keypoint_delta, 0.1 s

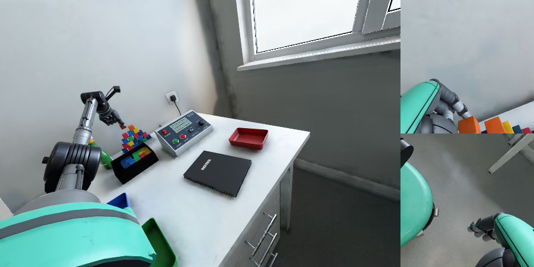R 132 599 -444, -24 94 -23, 67 33 66, 96, tips 15 -12 123, 21 106 124, 4 106 125, -13 107 122, -28 104 102. L -507 208 686, 10 97 24, 73 9 -67, 11, tips 15 -28 124, 15 -64 125, 7 -45 63, -10 -43 56, -22 -42 51. Base. Head 48 15. Camera 1115, -14 48 86, 96 28 0

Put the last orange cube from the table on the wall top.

R500500500t500500500i500500500m500500500r500500500 L500508501492500508508502493t501488497i502511496m500500500r500501500l501501500 E500501
